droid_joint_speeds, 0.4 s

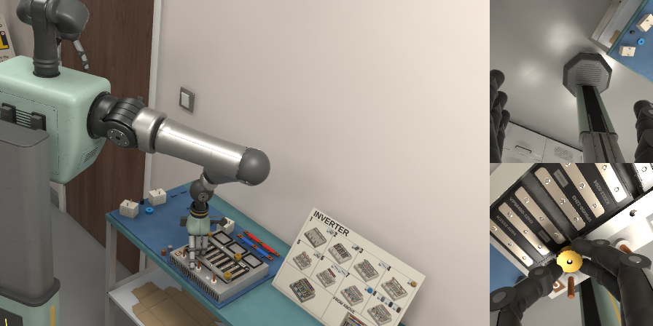R joints 24 87 -66 127 -56 -26 -91, 260 -398 87, -1 0 -100, -85 -53 1, 14, tips 0 -17 144, 23 10 146, 0 14 146, -23 101 130. L joints 150 37 -120 113 -84 46 -114, 438 209 547, 0 0 -100, 0 -100 0, 126, tips 0 76 145, 23 -74 147, 0 -74 147, -23 -74 147. Torso joints 920. Base. Camera -1084 -878 1239, 84 22 -49, 33 -93 14

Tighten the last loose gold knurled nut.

[-0.01, -0.01, 0.02, 0.00, -0.02, -0.01, 0.40, 1.00, 0.000, 0.014, -0.009, 0.000, -0.014, -0.008, 0.000, -0.011, -0.006, 0.000, -0.019, 0.014, 0.00, 0.00, 0.00, 0.00, 0.00, 0.00, 0.00, 0.00, 0.000, 0.000, 0.000, 0.000, 0.000, 0.000, 0.000, 0.000, 0.000, 0.000, 0.000, 0.000, 0.000, 0.000, 0.000, 0.000]
